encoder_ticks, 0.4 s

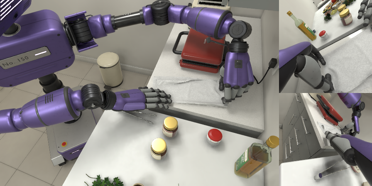R joints 101 -15 -87 67 91 -46 -11, 654 461 861, 12 17 -98, -2 99 17, 51, tips 97 182 131, 47 251 169, 8 268 178, -31 254 170, -70 215 149. L joints 125 73 -112 54 125 -72 -54, 786 905 915, 1 -1 -100, -85 52 -2, 27, tips 29 -45 197, 29 -119 199, 11 -76 129, -18 -72 114, -38 -69 102. Torso joints 265. Camera 1203 285 1754, -59 21 -78, 42 91 -7
3201,1876,1059,2813,3081,1525,1924,51,97,182,131,47,251,169,8,268,178,-31,254,170,-70,215,149,3474,2876,774,2666,3470,1228,1431,27,29,-45,197,29,-119,199,11,-76,129,-18,-72,114,-38,-69,102,265

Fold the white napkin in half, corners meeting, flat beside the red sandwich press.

3201,1876,1062,2805,3086,1517,1912,51,97,182,130,47,251,169,8,266,180,-31,254,170,-70,215,149,3444,2841,786,2625,3495,1216,1390,34,28,-41,199,28,-124,201,10,-76,131,-18,-71,115,-37,-68,105,264
